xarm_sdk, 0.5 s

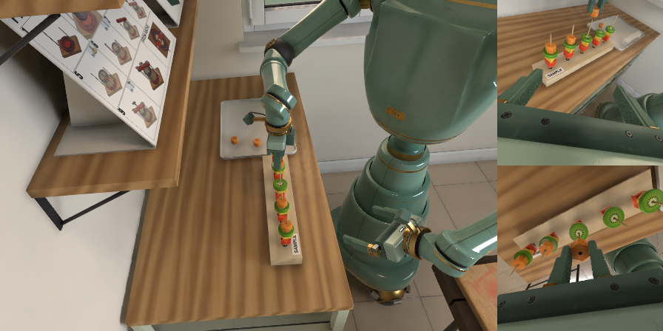R 486 -141 970, 0 0 -100, -77 -64 0, 27. L 487 162 972, 5 -89 -45, -100 -5 0, 110. Camera 986 400 1719, -41 -56 -72, -77 64 -6
right.set_servo_cartesian([485.9, -141.4, 970.3, -179.9, -0.1, -50.3])
right.set_gripper_position(205)
left.set_servo_cartesian([486.5, 162.0, 972.0, -179.9, -63.0, -87.0])
left.set_gripper_position(850)

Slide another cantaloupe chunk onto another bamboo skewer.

right.set_servo_cartesian([483.8, -136.5, 960.8, -179.9, 0.0, -50.3])
right.set_gripper_position(197)
left.set_servo_cartesian([486.3, 161.8, 972.1, -179.9, -63.0, -87.0])
